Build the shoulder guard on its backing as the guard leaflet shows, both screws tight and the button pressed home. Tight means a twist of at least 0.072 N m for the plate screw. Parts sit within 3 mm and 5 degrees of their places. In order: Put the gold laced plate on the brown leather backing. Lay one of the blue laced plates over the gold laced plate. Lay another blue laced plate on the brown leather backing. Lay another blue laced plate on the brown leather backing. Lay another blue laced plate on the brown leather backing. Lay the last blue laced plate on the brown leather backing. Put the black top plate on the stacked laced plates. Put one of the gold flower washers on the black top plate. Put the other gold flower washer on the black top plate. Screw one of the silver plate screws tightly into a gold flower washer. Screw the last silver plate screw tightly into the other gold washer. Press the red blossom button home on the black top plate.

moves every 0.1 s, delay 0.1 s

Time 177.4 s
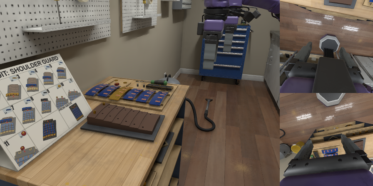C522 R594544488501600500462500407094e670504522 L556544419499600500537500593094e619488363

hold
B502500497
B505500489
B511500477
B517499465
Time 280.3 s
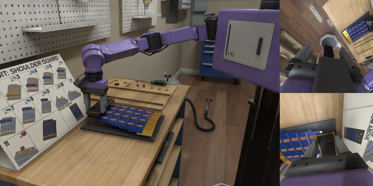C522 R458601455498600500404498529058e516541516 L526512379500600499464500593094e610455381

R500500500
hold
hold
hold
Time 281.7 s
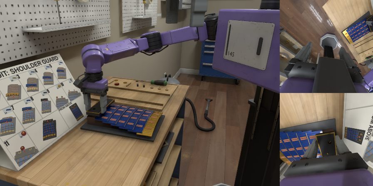C522 R459601455499600500404499529058e516541516 L527512380500600499464500593094e610455381

hold
hold
hold
hold
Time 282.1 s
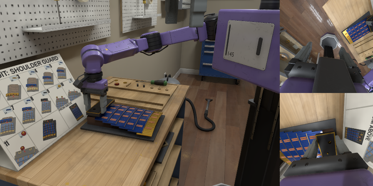C522 R459601455500600500404500529058e516541515 L526512379500600499464500593094e610455381

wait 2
R501502500
R501503500
R501504500
R500504500
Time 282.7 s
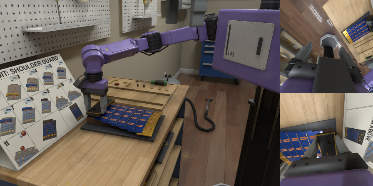C522 R459601455499600500404499529058e516541515 L526512379500600499464500593094e610455381

hold
R500501501
R500502500
R500503500
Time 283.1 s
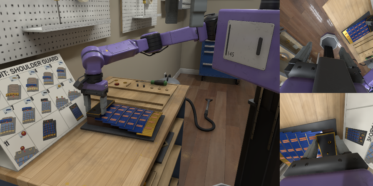C522 R459602455499600500404500529058e516541515 L526512379500600499464500593094e610455381

R500504500
R500504501
R500504500
hold
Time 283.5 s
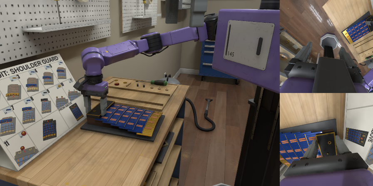C522 R459604455499600500404500529058e516542515 L526512379500600499464500593094e610455381

hold
hold
R500501500500500500514
R500502501500500500510
hold
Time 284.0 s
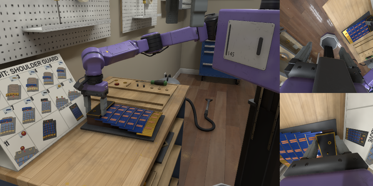C522 R459604455499600499404499529063e516542515 L526512380500600499464500593094e610455381

hold
R501500500
hold
hold
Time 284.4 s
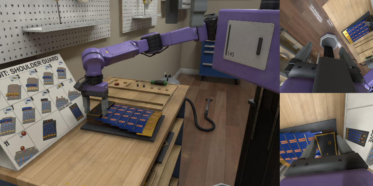C522 R458604455499600499404499529068e516542516 L526512379500600499464500593094e610455381

hold
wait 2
R500495501
R501490501
R501484504
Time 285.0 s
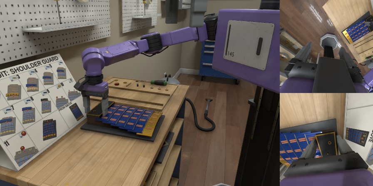C522 R459603455499600499404499529068e516542516 L526512379500600499464500593094e610455381

R502482506500500499500
R503482511
R504484515
R505487521
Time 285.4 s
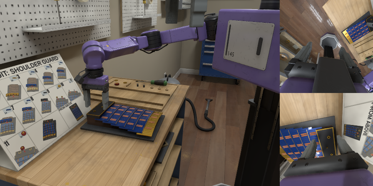C522 R459597458500600499404500529068e516539519 L526512379500600499464500593094e610455381

R505490524
R504494522
R503497517
R502499510500500499500
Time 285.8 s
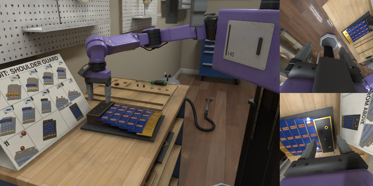C522 R461594465500600499404500529068e517538527 L526512380500600499464500593094e610455381

hold
hold
hold
hold
R502499508500500500483
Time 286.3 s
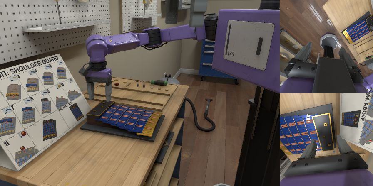C522 R461594467500600499404501529068e517537529 L526512379500600499464500593094e610455381

R503499517
R506500529500501500500
R507500538
R508500545500501500500
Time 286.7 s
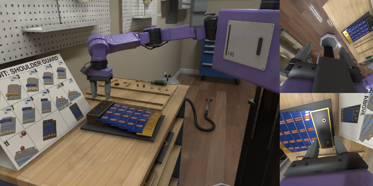C522 R462594472500600499404501529051e518537534 L526512379500600499464500593094e610455381

R508499548500501500500e518499538
R509499547
R510499546
R510499545500501500500
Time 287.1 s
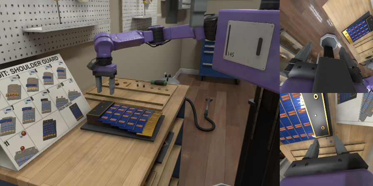C522 R465594488500600499405500531051e524536547 L526512380500600499464500593094e610456381

R509500545
R509499546
R509499547500501499500
R508499547
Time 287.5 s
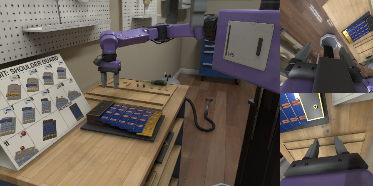C522 R468593504499600499405500532051e532534559 L526512379500600499464500593094e610456381

R507500546
R507500546501501500500
R508500546
R508500547500501500500
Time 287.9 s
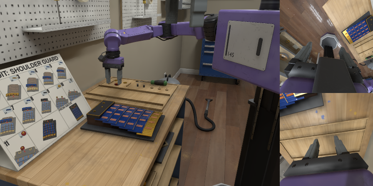C522 R470593521500600499405500533051e540531567 L526512380500600499464500593094e610456381

R509501547500501500500
R509502547
R509504547500501500500
R508505546500501499500
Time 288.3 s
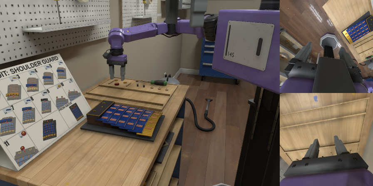C522 R473594538499600499406500534051e549527573 L526512380500600499464500593094e610456381

R507507547
R506508546500501500500
R506508547
R506508546
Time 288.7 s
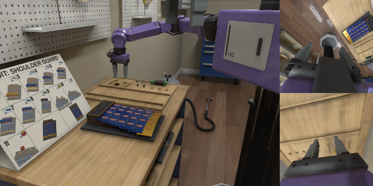C522 R476596554500600499406501535051e555525577 L526512379500600499464500593094e610456381

R506509544501501500500e508494503
R506510542
R506511541
R505514537500501500500
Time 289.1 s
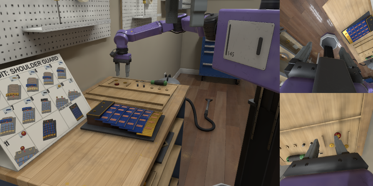C522 R477599569500600499406500535051e558523578 L526512380500600499464500593094e610455381

R504516532
R502516524
R501513516
R500507508
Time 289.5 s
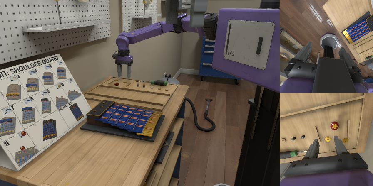C522 R479605583500600499407501536051e558523578 L526512380500600499464500593094e610455381

R500503503
hold
hold
hold
R501502501500500500486
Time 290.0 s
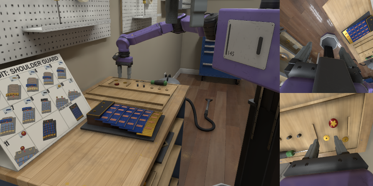C522 R479607585500600499407500536051e558524578 L526512379500600499464500593094e610455381

R501505501
R502509502
R502511502
R502512503
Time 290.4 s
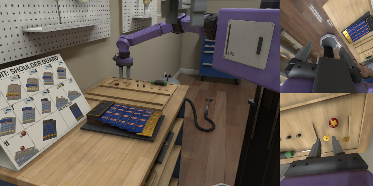C522 R479608585500600499407500536037e558524578 L526512380500600499464500593094e610455381

R502512502
R501510502
R501507502
hold
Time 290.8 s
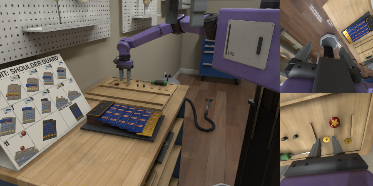C522 R480612586500600499407500536037e557525578 L526512380500600499464500593094e610455381

hold
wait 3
R500500500
R500501500
R500502500
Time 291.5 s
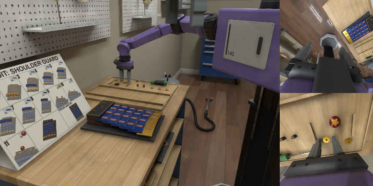C522 R480613586500600499407500536037e557525577 L526512380500600499464500593094e610455381

R500503500
R499504499
R499504499
R499504500
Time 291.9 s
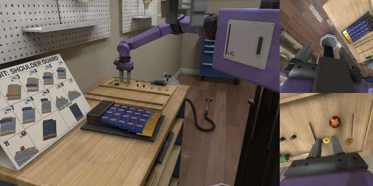C522 R480615586500600499407500536037e556525577 L526512380500600499464500593094e610455381

R500503500
R500503500
R500500500
hold
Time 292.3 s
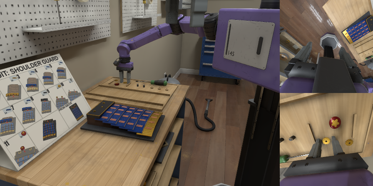C522 R479615586500600499407500536037e555525577 L526512379500600499464500593094e610455381

hold
hold
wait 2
R501500500500500500496
hold
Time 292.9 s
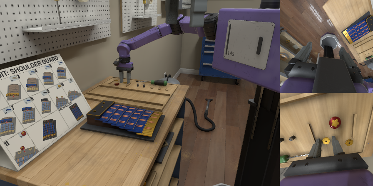C522 R479615586500600499407500536037e556525577 L526512379500600499464500593094e610455381

R501500500500500500496
R500500500
R500500500500500500496
hold
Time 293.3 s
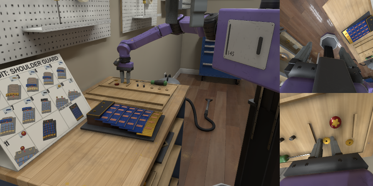C522 R480615586500600499407500536029e556525577 L526512380500600499464500593094e610455381

R500500500500500500496
hold
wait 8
R500491500
R499482499
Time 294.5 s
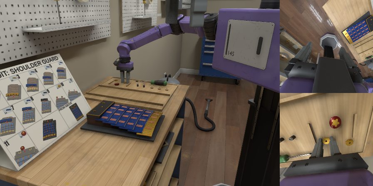C522 R480615586500600499407500536025e556525577 L526512379500600499464500593094e610455381

R499474495
R500473490
R499475482500499500500
R497479475
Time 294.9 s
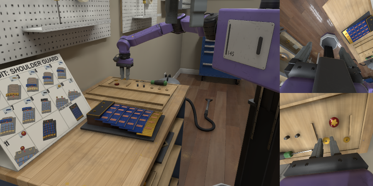C522 R479608585500600499407500536025e558524578 L526512380500600499464500593094e610455381

R495483466
R495484460
R495485453500499500500
R495486449
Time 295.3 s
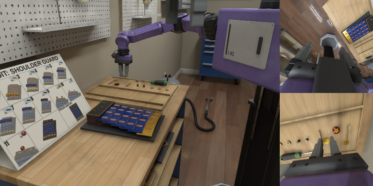C522 R478601574500600499407500536025e559523579 L526512380500600499464500593094e610455381

R493488443
R492490440499499499500
R491493440
R492495443
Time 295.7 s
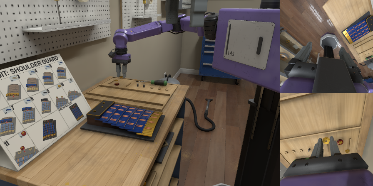C522 R476596555500600499406500535025e555524577 L526512380500600499464500593094e610455381

R492496446500499500500
R492497449
R491498451
R490500453500499500500e476510482
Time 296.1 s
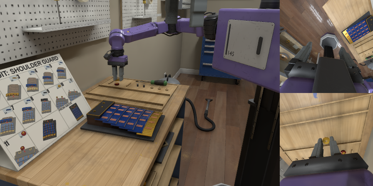C522 R473595535500600499406501533025e547526572 L526512380500600499464500593094e610455381

R490500454
R491501454
R490499453499499501500
R490500452
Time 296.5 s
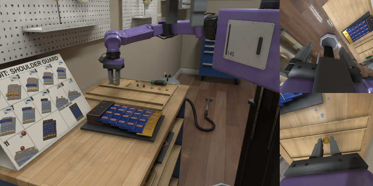C522 R470595518501600499406501533025e538529565 L526512380500600499464500593094e610455381

R490499453
R490500453500499500500
R490500452
R490500451e477508466
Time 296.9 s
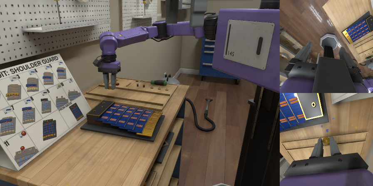C522 R467595502500600498405501532025e530531556 L526512379500600499464500593094e610455381

R490499452
R490499453500499501500
R490499455
R491500456
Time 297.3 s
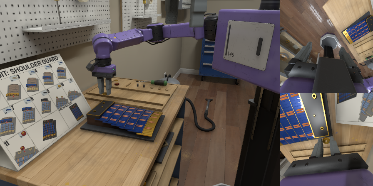C522 R463595484501600499405501531025e522533544 L526512379500600499464500593094e610456381

R490500456
R490500456
R490504459
R491510466
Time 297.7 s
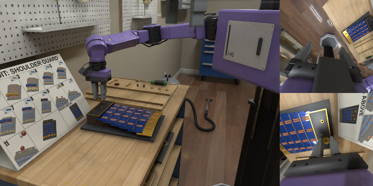C522 R460595469500600499405501530025e517534529 L526512380500600499464500593094e610456381

R493513475
R496512483
R498508491
hold
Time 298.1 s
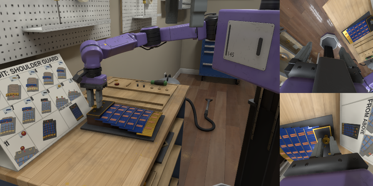C522 R457598458500600499405501530025e515535518 L526512379500600499464500593094e610456381

hold
hold
hold
R499501499500499500500
R499503498
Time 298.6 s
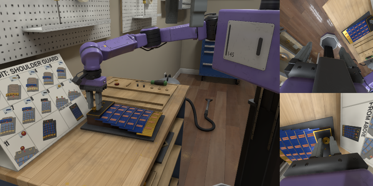C522 R457599457500600499405500530025e515536517 L526512379500600499464500593094e610456381

R498504498
R499504499
R499504499
R500505499
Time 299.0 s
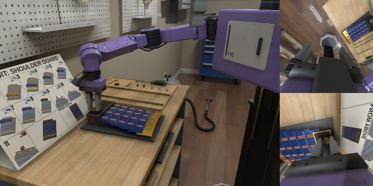C522 R457601457500600499404500530025e515536516 L526512379500600499464500593094e610456381

hold
hold
hold
hold
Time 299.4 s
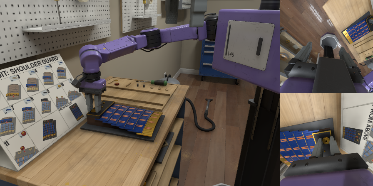C522 R456602457500600499404500530025e515537516 L526512379500600499464500593094e610456381

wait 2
R501501501
hold
R501502501
R500502501
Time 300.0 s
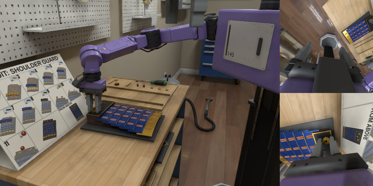C522 R457602457500600499404500529025e515537516 L526512379500600499464500593094e610456381

R500503501
R500500500
hold
R500498500500500500496
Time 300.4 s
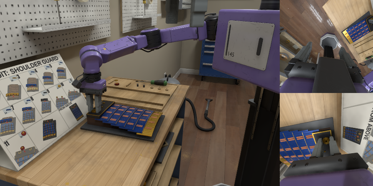C522 R457602457500600499404500530024e515537516 L526512379500600499464500593094e610456381

R500499500
hold
hold
R500500500
hold
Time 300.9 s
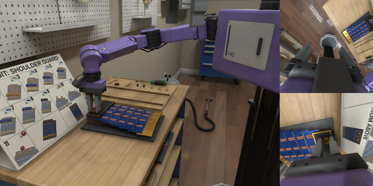C522 R457602457500600499404500530024e515537516 L526512379500600499464500593094e610456381

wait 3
R500500501501500500514
R500500501501500500513
R500500500
hold
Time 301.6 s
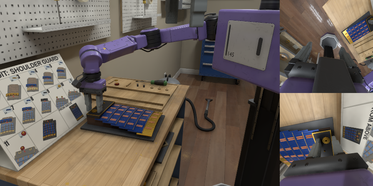C522 R457602457500600500404500530037e515537516 L526512379500600499464500593094e610456381

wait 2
R500496500
R501491500
R501487502
R502486505
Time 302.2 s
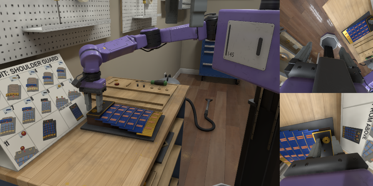C522 R457601457500600500404500529037e515536516 L526512379500600499464500593094e610456381

R503487510500501500500
R505488515
R507491520
R508494523
